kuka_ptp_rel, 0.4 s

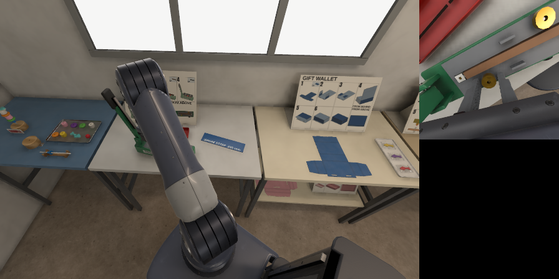R joints 22 57 75 0 47 -123, 540 -195 834, 0 0 -100, -98 -18 0, 32. Torso joints 530. Base. Camera -12 91 1551, 38 -51 -77, -80 -60 0

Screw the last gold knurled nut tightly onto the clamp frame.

PTP_REL {A1 0.02, A2 0.01, A3 -0.11, A4 -0.04, A5 0.20, A6 -39.00}
GRIP(13.3)
